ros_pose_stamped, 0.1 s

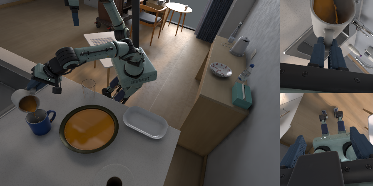R 297 22 279, 0 0 -100, 0 -100 0, 94. L 512 467 183, 68 -19 -70, 73 15 67, 14. Camera 339 1069 710, -35 -63 -70, -93 34 15
right_pose: {position: {x: 0.2969, y: 0.0219, z: 0.2790}, orientation: {x: -1.000, y: 0.000, z: 0.000, w: 0.000}}
right_gripper: {position: 0.0940}
left_pose: {position: {x: 0.5121, y: 0.4673, z: 0.1830}, orientation: {x: 0.627, y: 0.677, z: 0.175, w: 0.343}}
left_gripper: {position: 0.0139}

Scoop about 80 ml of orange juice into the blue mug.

right_pose: {position: {x: 0.2967, y: 0.0217, z: 0.2791}, orientation: {x: -1.000, y: 0.000, z: 0.000, w: 0.000}}
left_pose: {position: {x: 0.5084, y: 0.4736, z: 0.1858}, orientation: {x: 0.606, y: 0.676, z: 0.163, w: 0.386}}
left_gripper: {position: 0.0000}
